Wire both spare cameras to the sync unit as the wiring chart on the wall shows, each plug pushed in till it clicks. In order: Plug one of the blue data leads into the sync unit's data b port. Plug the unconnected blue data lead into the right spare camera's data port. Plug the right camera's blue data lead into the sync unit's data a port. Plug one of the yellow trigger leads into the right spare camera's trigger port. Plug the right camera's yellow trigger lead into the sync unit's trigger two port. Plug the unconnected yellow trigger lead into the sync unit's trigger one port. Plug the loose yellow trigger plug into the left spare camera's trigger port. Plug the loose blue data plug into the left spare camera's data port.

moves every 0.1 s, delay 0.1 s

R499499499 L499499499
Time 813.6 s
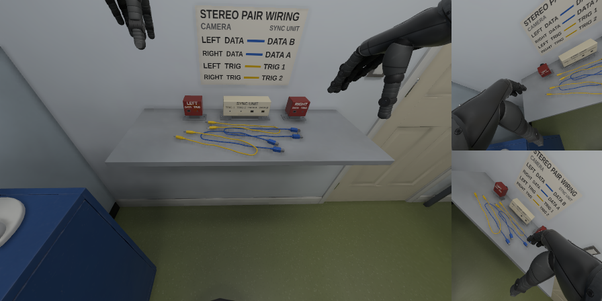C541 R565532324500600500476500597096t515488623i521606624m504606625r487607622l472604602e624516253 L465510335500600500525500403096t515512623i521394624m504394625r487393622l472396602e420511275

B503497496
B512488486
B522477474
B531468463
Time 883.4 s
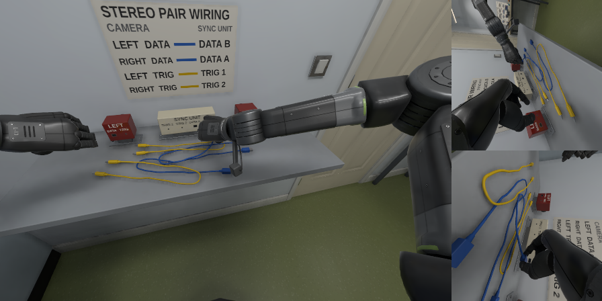C541 R491585364499567574400498500002t515535624i516560626m507545562r490543556l478542551e585524307 L414567324483571569403502475011t515471624i515435625m506456574r490460566l478461560e365558224

R497495514500479501500e493477492
R497497515500482501500e481472493
R497499516500487502500t502515495i503483494r500501499
R497502516501492501500t501510497i502489496
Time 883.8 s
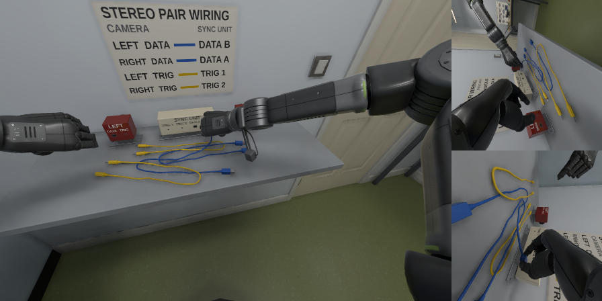C541 R489584369483567572402496480002t515535624i516560626m507545562r490543556l478542551e579515304 L414567324483571569403501475011t515471624i515435625m506456574r490460566l478461560e365558225

R496504514t501508498i501490497
R498505510
R499503507
hold
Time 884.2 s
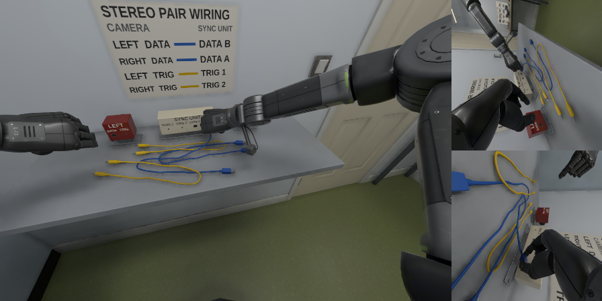C541 R488586374480566572403497477004t515534625i515560626m507545562r490544556l478542551e573513305 L414567324483571569403502475011t515471624i515435625m506456574r490460566l478461560e365558224

hold
hold
hold
hold
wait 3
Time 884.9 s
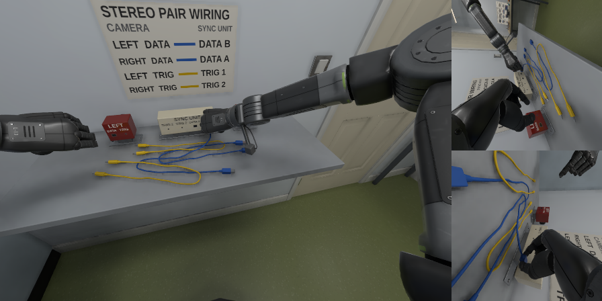C541 R488586374481566572403497477004t515534625i515560626m507545562r490544556l478542551e573513305 L414567324483571569403502475011t515471624i515435625m506456574r490460566l478461560e365558224

hold
hold
hold
hold
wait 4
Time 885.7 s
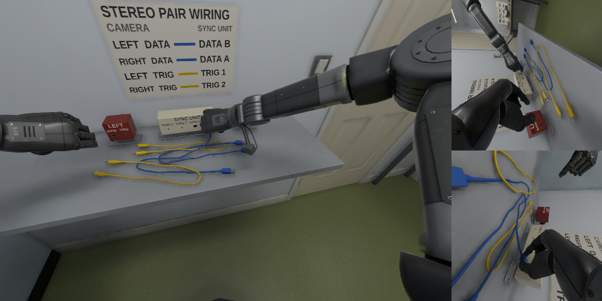C541 R488586374481566572403497477004t515534625i515560626m507545562r490544556l478542551e573513305 L414567324483571569403502475011t515471624i515435625m506456574r490460566l478461560e365558224

hold
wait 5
Rt500509497
hold
hold
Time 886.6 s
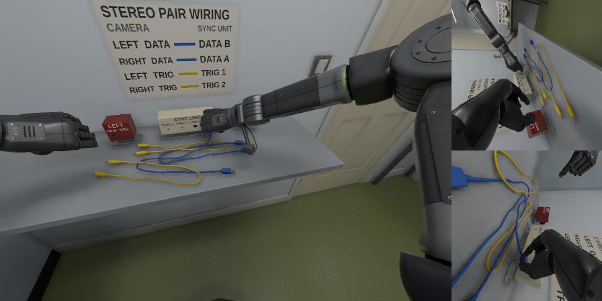C541 R488586374481566572403497477004t515534625i515560626m507545562r490544556l478542551e573513305 L414567324483571569403502475011t515471624i515435625m506456574r490460566l478461560e365558224

hold
hold
hold
R501499501500498501500e500503502
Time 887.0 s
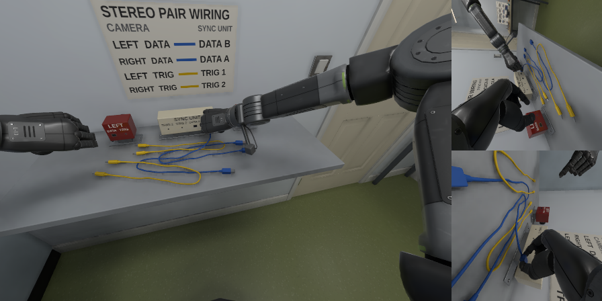C541 R488586374481566572403497477004t515534624i515560626m507545562r490544556l478542551e573513305 L414567324483571569403502475011t515471624i515435625m506456574r490460566l478461560e365558224

R501499503500497501500e499503502
R501500503500496500500e498502502
R500500502500496500500e496501502
R500499501500497500500e497500501
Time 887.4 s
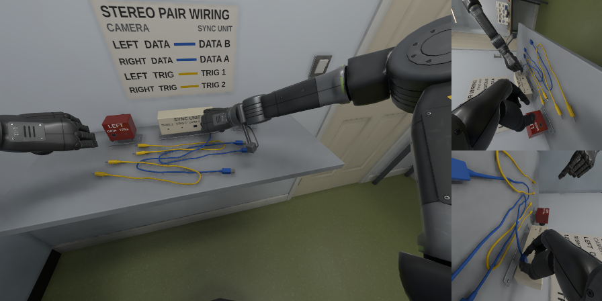C541 R487586376476566571404496472004t515534624i515560626m507545562r490544556l478542551e572514306 L414567324483570569403502475011t515471624i515435625m506456574r490460566l478461560e365558224

Re499501501
hold
hold
hold
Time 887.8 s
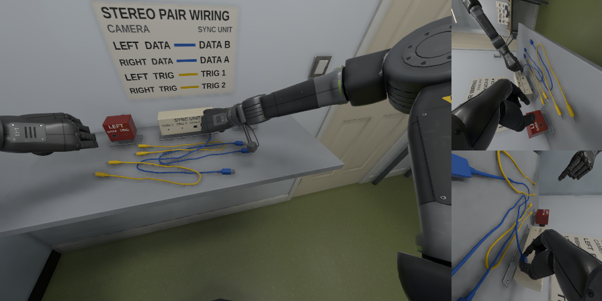C541 R487587376476566571404496471004t515534624i515560626m507545562r490544556l478542551e572514306 L414567325483571569403501475011t515471624i515435625m506456574r490460566l478461560e365558224

hold
hold
hold
hold
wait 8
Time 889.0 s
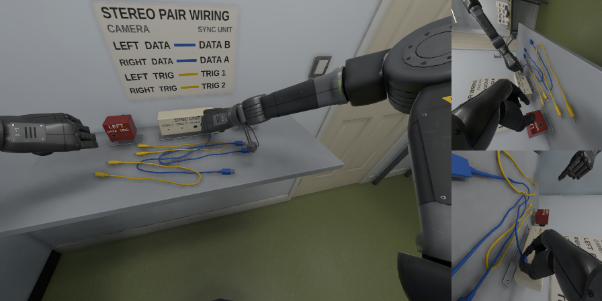C541 R487587376476566571404496471004t515534624i515560626m507545562r490544556l478542551e572514306 L414567325483571569403502475011t515471624i515435625m506456574r490460566l478461560e365558224

hold
hold
hold
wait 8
R502499500500499501500
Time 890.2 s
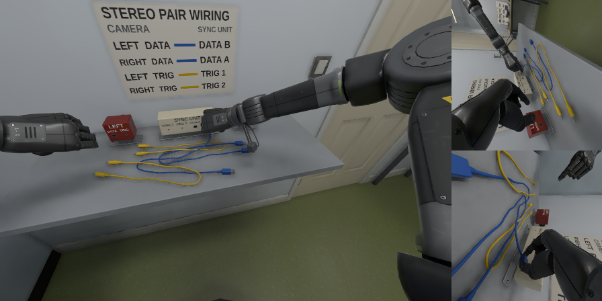C541 R487587376476566571404496471004t515534624i515560626m507545562r490544556l478542551e572514306 L414567325483571569403502475011t515471624i515435625m506456574r490460566l478461560e365558224

R503500500500498501500t500512497i502488496
R503500501i502487496
R501500501500499500500
R500499502t500512496
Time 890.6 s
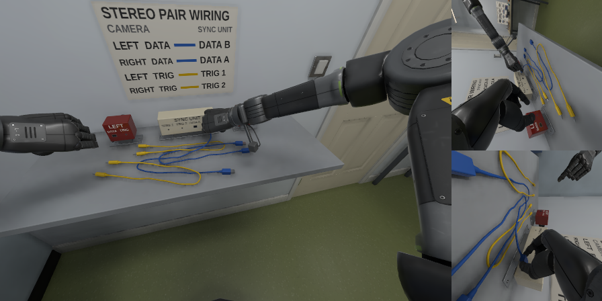C541 R487587376474566570405495470003t514534625i515560626m507545562r490544556l478542551e572515306 L414567325483571569403501475011t515471624i515435625m506456574r490460566l478461560e365558224

hold
R501498501
R501497501
R501496502e498501501
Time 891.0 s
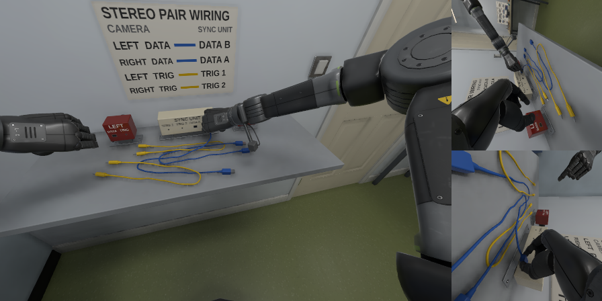C541 R487587377474566570405495469003t514534624i515560626m507545562r490544556l478542551e571515307 L414567325483570569403502475011t515471624i515435625m506456574r490460566l478461560e365558224

R501496502e500502501
R501497503t501514495i503484494
R501498504t501517494i503482493
R501499503500500500500t502519493i504480492
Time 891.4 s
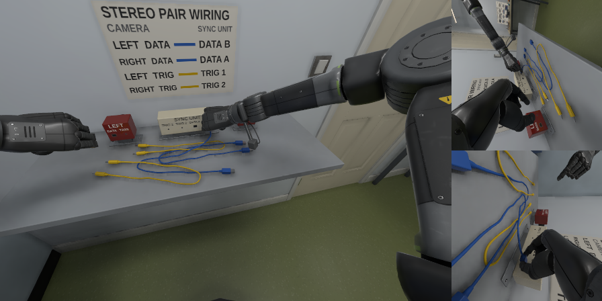C541 R487586378474566570405495469003t515534624i516560626m507545562r490544556l478542551e571515307 L414567324483570569403502475011t515471624i515435625m506456574r490460566l478461560e365558225

Rt502522492i504478491
Rt502524490i504476489
Rt501526489i500475488
hold
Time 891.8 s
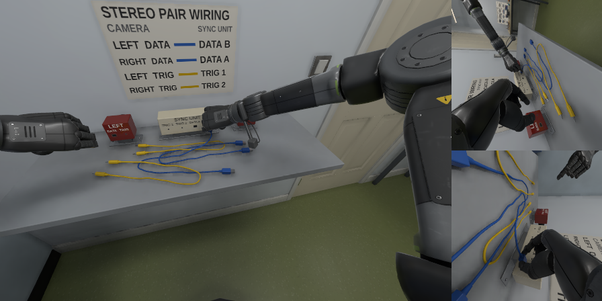C541 R487586378474567570405495469002t515535624i516559625m507545562r490544556l478542551e571515307 L414567325483571569403502475011t515471624i515435625m506456574r490460566l478461560e365558225

Rt502525490i504475489
hold
R500498501
R500498502
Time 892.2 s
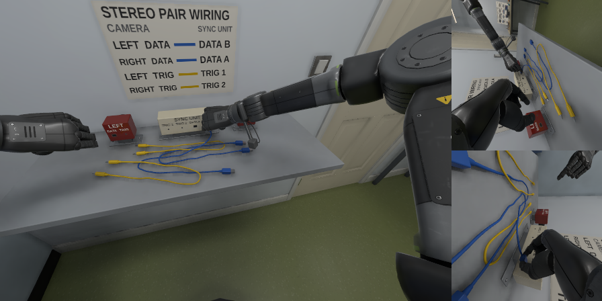C541 R487586378474567570405495469002t515534624i516559625m507545562r490544556l478542551e571515307 L414567325483570569403502475011t515471624i515435625m506456574r490460566l478461560e365558225

R500499502
R501499502
hold
hold
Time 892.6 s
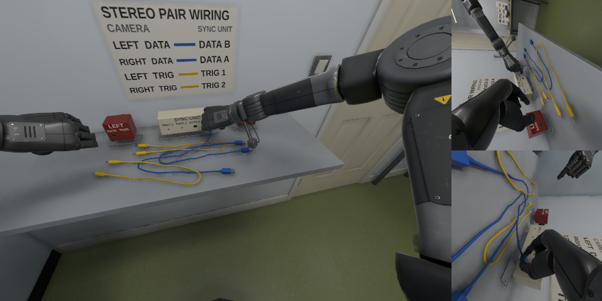C541 R487586379474567570405495469002t515535624i516559625m507545562r490544556l478542551e570515307 L414567325483570569403502475011t515471624i515435625m506456574r490460566l478461560e365558225

Rt503529487i505472486
R500499502t504533484i506468483
R500498503t504534484i506467483e502504502
R500498504
R500498505
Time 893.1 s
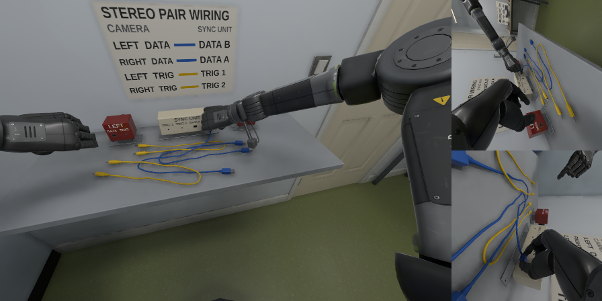C541 R487586379474567570405495469002t515535624i516559625m507545562r490544556l478542551e571516308 L414567325483570569403502475011t515471624i515435625m506456574r490460566l478461560e365558225

R500499505
R500499506
R499499507
R500499508e499505503
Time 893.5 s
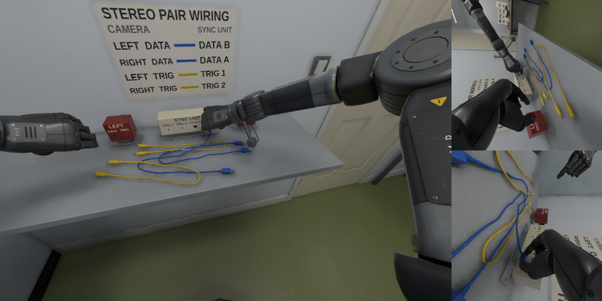C541 R486586380474567570405495469002t516535624i516559625m507545562r490544556l478542551e570516308 L414567325483570569403501475011t515471624i515435625m506456574r490460566l478461560e365558225

R500499509
R500500510
R500500509
hold
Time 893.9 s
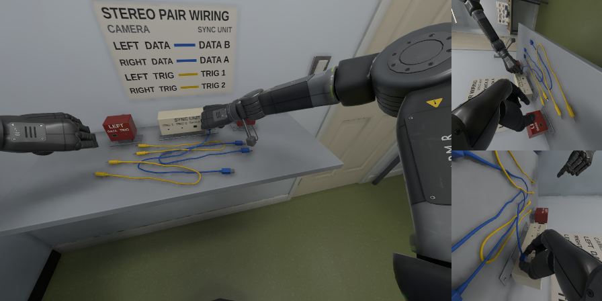C541 R486586381474567570405495469002t516535624i516559625m507545562r490544556l478542551e570517309 L414567325483570569403501475011t515471624i515435625m506456574r490460566l478461560e365558225

R500500506
R500500502
R501500498
R501500498
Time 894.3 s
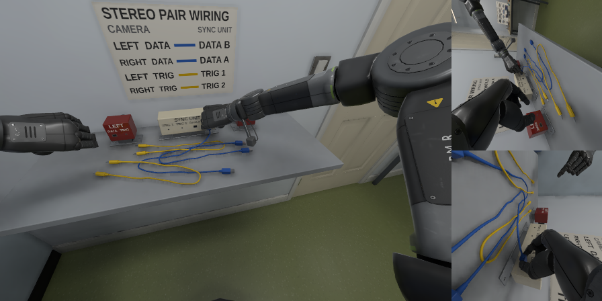C541 R486586380474567570405495469002t515535624i516559625m507545562r490544556l478542551e570517308 L414567325483570569403501475011t515471624i515435625m506456574r490460566l478461560e365558225

hold
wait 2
Rt502518494i503482493
Rt501500500i500499500
Rt500499500i500501500
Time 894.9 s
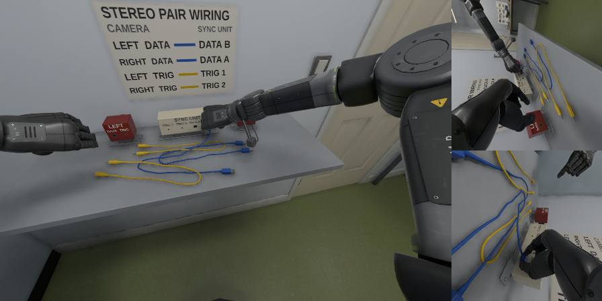C541 R486586380474566570405495469003t516534624i517560626m507545562r490544556l478542551e571517308 L414567325483570569403501475011t515471624i515435625m506456574r490460566l478461560e365558225

R501499499t500499500i500501500
Rt500499499i500502499
Rt500498500i499502500
Rt500494500i499506500m500499504r500498504l500499503
